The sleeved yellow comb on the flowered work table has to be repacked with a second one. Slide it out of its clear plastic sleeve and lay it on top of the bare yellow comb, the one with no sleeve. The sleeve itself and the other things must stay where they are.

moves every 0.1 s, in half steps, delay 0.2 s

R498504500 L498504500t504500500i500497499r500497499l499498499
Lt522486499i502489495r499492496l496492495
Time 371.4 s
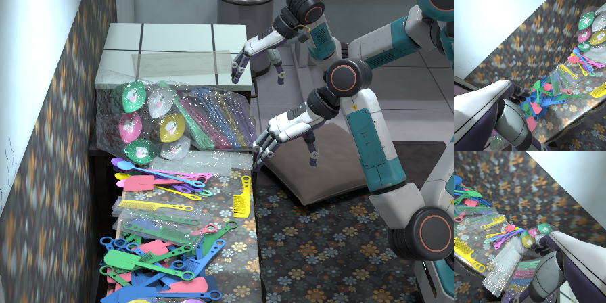C533 R519714674500600500400500497093t515490622i521603619m504605623r487605619l472601598e576726721 L529704567500600500600500503093t515510622i521397619m504395623r487394619l472398598e589717525

Lt524485500i502491496l495494496
Lt521486498i503492496l495495496
Lt517489496i502492495l496495495
Lt515492496i502490494l497493493
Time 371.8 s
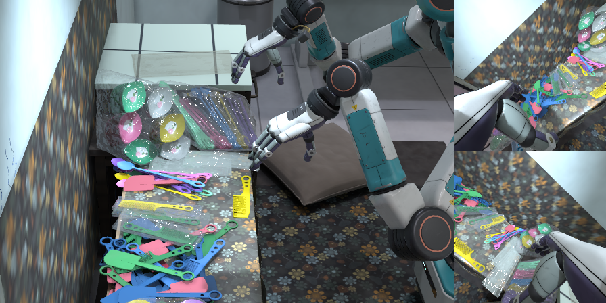C533 R519714674500600500400500497093t515490622i521603619m504605623r487605619l472601598e577726721 L529704567500600500600500503091t536498622i523387615m504395623r487387616l467392594e589717525

Lt513493496i501488492l497491491
Lt512495495i501488491l497491491
Lt511497495i501491492
Lt511498495i501492492
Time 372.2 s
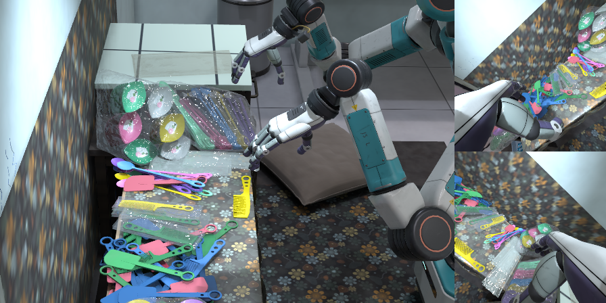C533 R519714674500600500400500497093t515490622i521603619m504605623r487605619l472601598e577726721 L529704567500600500600500503088t554488617i525375607m504395623r487386615l463384586e589717525

Lt511498495i501491491
Lt510498495i501492491
Lt508500495
Lt506503497
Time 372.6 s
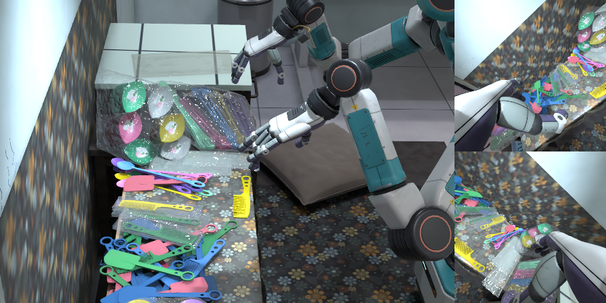C533 R519714674500600500400500497093t515490622i521603619m504605623r487605619l472601598e577726721 L529704567500600500600500503091t569485611i526363596m504395623r487386615l462379581e589717525

Lt505504498
Lt505504498
L498506498t505504498
Lt505505498
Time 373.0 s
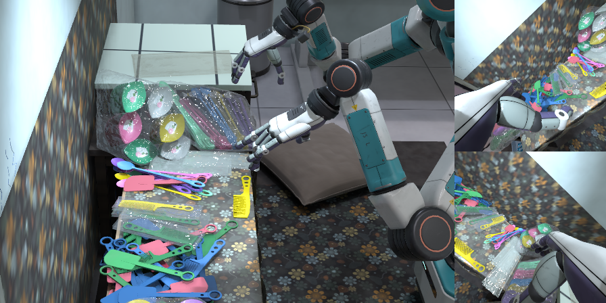C533 R519714674500600500400500497093t515490622i521603619m504605623r487605619l472601598e577726721 L529704567500600500600500503093t577488607i527360593m504395623r487386615l462379581e589717525

Lt504505497
Lt504505497
Lt504505497
L491508506t504504497
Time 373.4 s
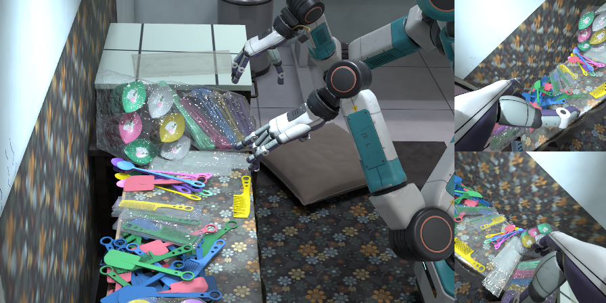C533 R519714674500600500400500497093t515490622i521603619m504605623r487605619l472601598e577726721 L529704566500600500600500503093t582493604i527360592m504395623r487386615l462379581e590717525

L465528527498502500500t504502497e493482493
L438548549496504501500t504500496e485468487
L429556555496504503500t504499496e477472496
L429558555498504502500t504498496e471494520
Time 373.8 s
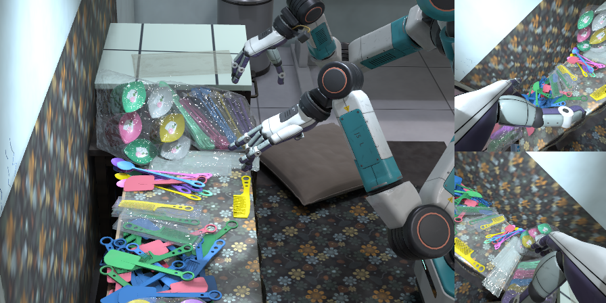C533 R519714674500600500400500497093t515490622i521603619m504605623r487605619l472601598e577726721 L524708570500600499600500502093t588498600i527360592m504395623r487386615l462379581e589716525

L429558555498506502500e467512539
L431558555497506505500t503498497
L433556552497504505500t503498497
L435554552498504502500t503499497
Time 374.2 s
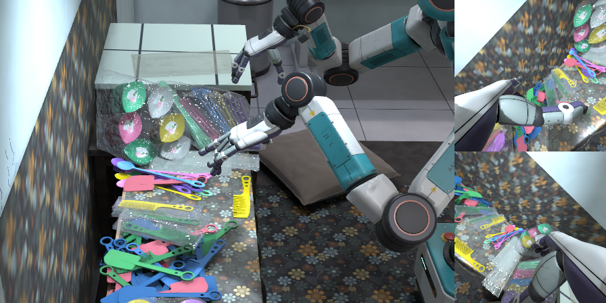C533 R519714674500600500400500497093t515490622i521603619m504605623r487605619l472601598e577726721 L508720582499600496600501498093t592496595i527360592m504395623r487386615l462379581e582714529

L437554551496506503500t503499497
L440554549497506505500t503499497
L442552546497506505500t503499497
L444550544496504503500t503499497
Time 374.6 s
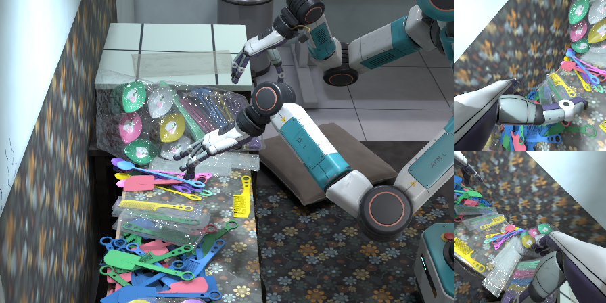C533 R519714674500600500400500497093t515490622i521603619m504605623r487605619l472601598e577726721 L494731593497600494600503494093t596494592i527360592m504395623r487386615l462379581e575718541

L447548541496504503500t503498497
L451546538497506505500t503499497
L454544538497506505500t503501496
L456542535t503501496
